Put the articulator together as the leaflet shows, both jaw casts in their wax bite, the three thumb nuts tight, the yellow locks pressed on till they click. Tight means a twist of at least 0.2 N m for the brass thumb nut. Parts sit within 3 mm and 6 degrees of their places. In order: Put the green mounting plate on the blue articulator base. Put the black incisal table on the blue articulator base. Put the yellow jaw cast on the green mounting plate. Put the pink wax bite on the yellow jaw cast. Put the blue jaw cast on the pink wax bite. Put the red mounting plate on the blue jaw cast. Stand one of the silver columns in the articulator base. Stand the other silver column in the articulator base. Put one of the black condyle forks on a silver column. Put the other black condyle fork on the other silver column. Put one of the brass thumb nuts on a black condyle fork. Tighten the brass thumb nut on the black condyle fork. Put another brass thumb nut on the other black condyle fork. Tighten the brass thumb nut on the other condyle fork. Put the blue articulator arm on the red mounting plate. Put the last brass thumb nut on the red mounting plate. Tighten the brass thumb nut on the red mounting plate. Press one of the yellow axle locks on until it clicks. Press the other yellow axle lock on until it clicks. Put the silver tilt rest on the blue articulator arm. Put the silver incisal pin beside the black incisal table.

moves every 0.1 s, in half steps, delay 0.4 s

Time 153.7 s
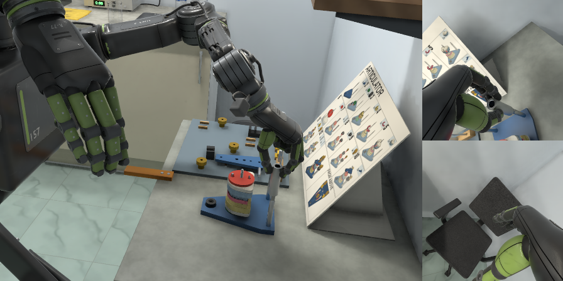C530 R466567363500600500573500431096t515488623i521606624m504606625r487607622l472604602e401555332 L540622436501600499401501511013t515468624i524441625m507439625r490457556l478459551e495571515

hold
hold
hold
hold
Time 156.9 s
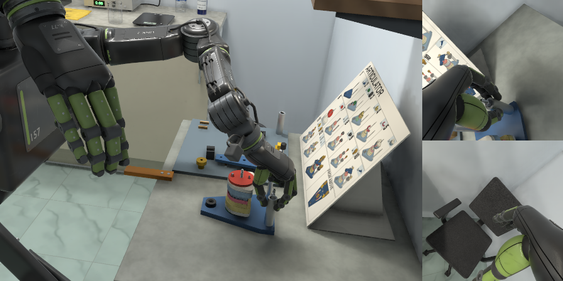C530 R466567363500600500573500431096t515488623i521606624m504606625r487607622l472604602e401555332 L539643436502600503401501512012t515467624i524441625m506438626r490457556l478459551e497581512

Lt500502500i500498500m500498500
Lt500504500i500496500m500496500
Lt500508500i500491500m500492500r500501502l500501501
Lt500506500i500492500m500493499r500502504l500502505
Lm500498500r500501503
Li500499500m500501500r500501506
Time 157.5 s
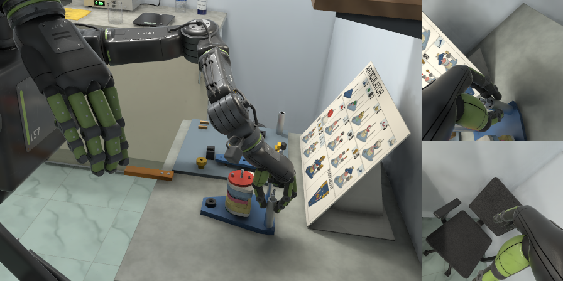C530 R466567363500600500573500431096t515488623i521606624m504606625r487607622l472604602e401555332 L539644436502600502401501512015t515468624i524440626m506437626r490457556l478459551e497581512

L500498504l501500502
Lr500501505
Lr500500502l500500502
Lr500500502l500500502
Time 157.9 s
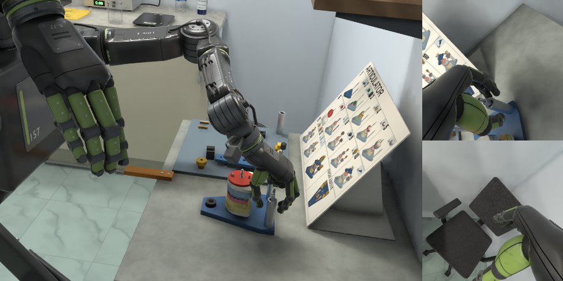C530 R466567363500600500573500431096t515488623i521606624m504606625r487607622l472604602e401555332 L539644436502600502401501512030t515475624i524431626m506430625r490459560l478461555e497581512

hold
Ll500500502
L499490502
L497480501
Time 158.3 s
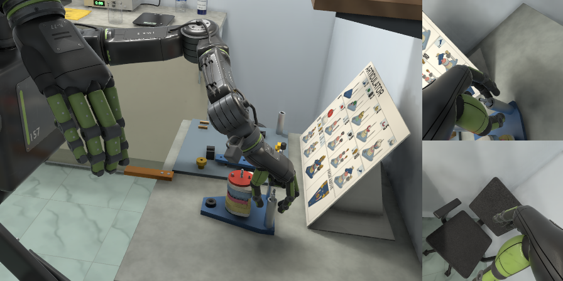C530 R466567363500600500573500431096t515488623i521606624m504606625r487607622l472604602e401555332 L539644436502600502401501512029t515475624i524431626m506431626r490460565l478461557e497581512

L498460504l501500500
L499436511
L504428535t500501500
L510440569e487472565
L517462596497500501500e483482583
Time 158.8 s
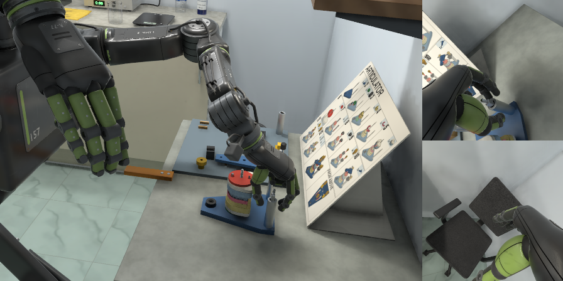C530 R466567363500600500573500431096t515488623i521606624m504606625r487607622l472604602e401555332 L539642436502600502401501512029t515475624i524431626m506431626r490460566l478461560e497580512

L520480607e479496592
L521492610e476506588
L520496609e472508584
L518500608e466512581
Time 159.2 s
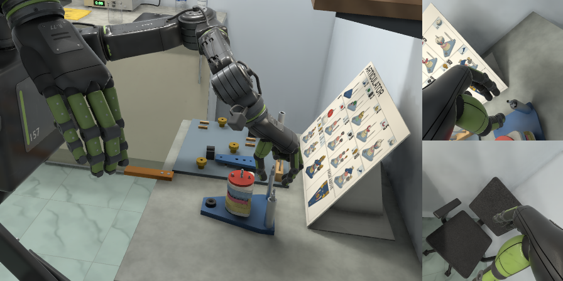C530 R466567362500600500573500431096t515488623i521606624m504606625r487607622l472604602e401555332 L540628443502600502401502512030t515476624i524431626m506431626r490460566l479461559e495574520

L518500608499500502500e464516576
L520498609e459514573
L520498609
L519500611
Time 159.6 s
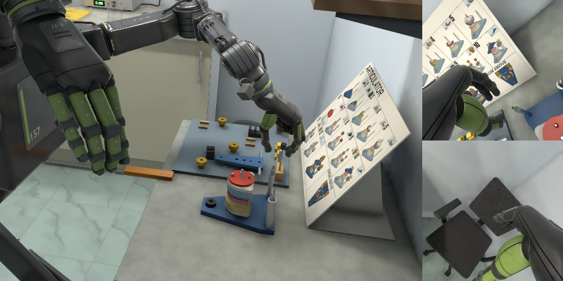C530 R466567363500600500573500431096t515488623i521606624m504606625r487607622l472604602e401555332 L545626467502600501401502512030t515476624i524431626m506431626r490460566l479461559e489574540

L520498609
L518500608499498502500
L518500608e462508539
L519500606498500499500
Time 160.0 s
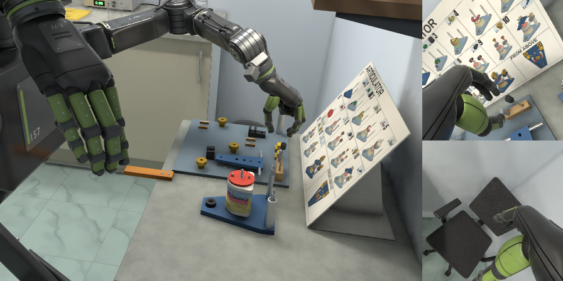C530 R466567363500600500573500431096t515488623i521606624m504606625r487607622l472604602e401556332 L550626491501600501401501512030t515476624i524431626m506431626r490460566l479461559e480578557

L519500606
L517510605
L518524599500500500500
L513536579
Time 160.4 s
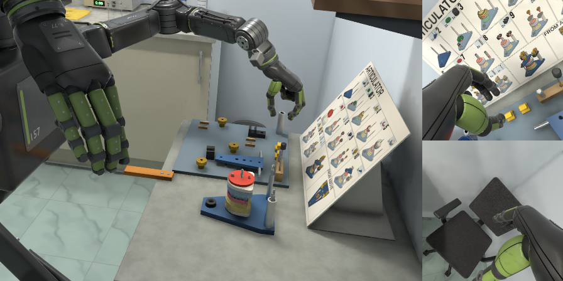C530 R466567363500600500573500431096t515488623i521606624m504606625r487607622l472604602e401555332 L554627515500600500401500511030t515476624i524431626m506431626r490460566l479461559e471581567

L506542547500500500500
L501532521
L500514504
hold
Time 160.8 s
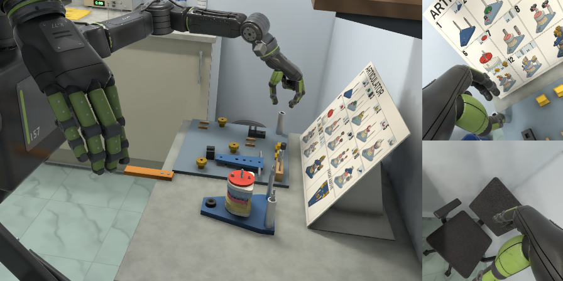C530 R466567363500600500573500431096t515488623i521606624m504606625r487607622l472604602e401555332 L559630538500600500401500511030t515476624i524431626m506431626r490460566l479461559e465585573

L497496496
hold
L498506499
L497522496e500500500
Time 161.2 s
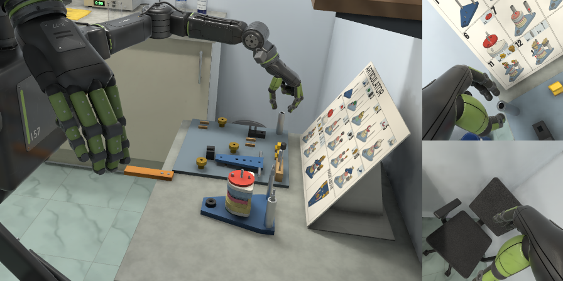C530 R466567363500600500573500431096t515488623i521606624m504606625r487607622l472604602e401555332 L560637545500600499401500511030t515476624i524431626m506431626r490460566l479461559e464587574

L497530496e500502500
L498526499e500506500
L497516501e500506500
hold
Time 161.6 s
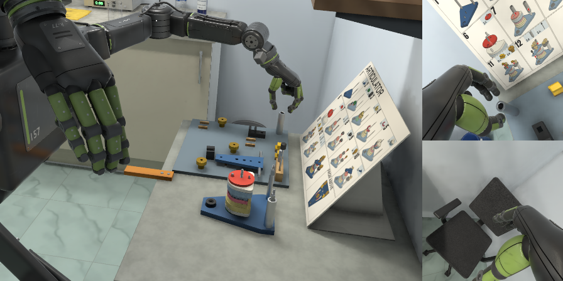C530 R466567363500600500573500431096t515488623i521606624m504606625r487607622l472604602e401555332 L560638545500600500401500511030t515476624i524431626m506431626r490460566l479461559e464588574

hold
hold
Lt500488500i499511500m500512500
Lt500496499i499503499m500503499r500500499
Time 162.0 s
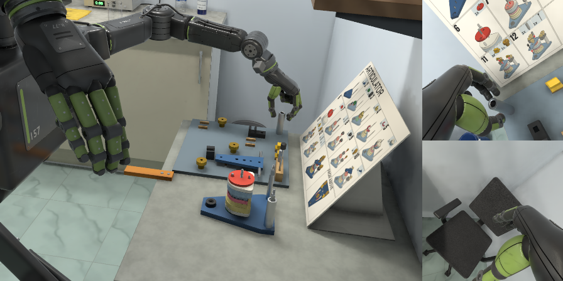C530 R466567363500600500573500431096t515488623i521606624m504606625r487607622l472604602e401555332 L560644545500600500401500511030t515476624i524431626m506431626r490460566l479461559e465588574

Lt500497500i500505499m500504499r499500500
Lt500496500i500505500m500505500
Lt500497500i500504500m500504500r500500501
Lt500498500i500501500m500504500
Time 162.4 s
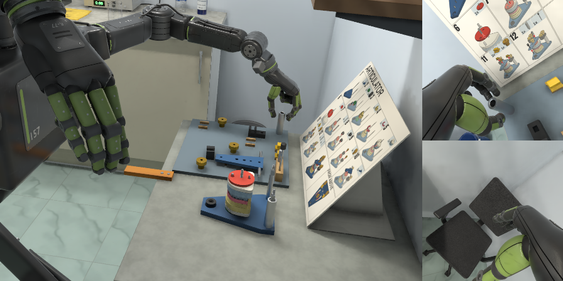C530 R466567363500600500573500431096t515488623i521606624m504606625r487607622l472604602e401555332 L560644545500600499401500511025t515473625i524434626m506434626r490460566l479461559e465588574

Lt500495499i499502499m500501499r500500499
Lt501490497i499504498m500503498r500500497l500500498
Lt501491497
Lt501491498i499505499m500504499r500500497l501500497
